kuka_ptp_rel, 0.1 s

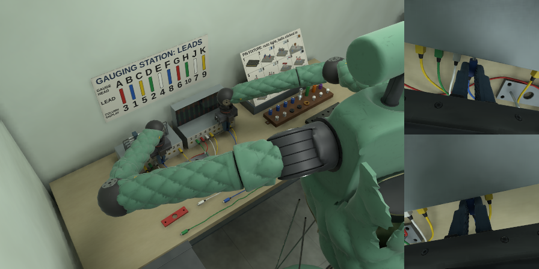R joints 70 5 -100 75 -107 74 -122, 755 206 55, 0 0 -100, 27 -96 0, 11. L joints 37 72 -61 100 -110 70 -137, 647 574 62, 0 0 -100, 27 -96 0, 11. Torso joints 931. Base. Camera -452 634 1332, 68 -17 -72, -29 -96 -5

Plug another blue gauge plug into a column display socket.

R: PTP_REL {A1 -0.08, A2 -0.02, A3 -0.05, A4 -0.10, A5 -0.04, A6 -0.09, A7 -0.05}
R: GRIP(0.0)
L: PTP_REL {A1 -0.09, A2 -0.13, A3 -0.06, A4 -0.17, A5 -0.10, A6 -0.14, A7 -0.03}
L: GRIP(0.0)
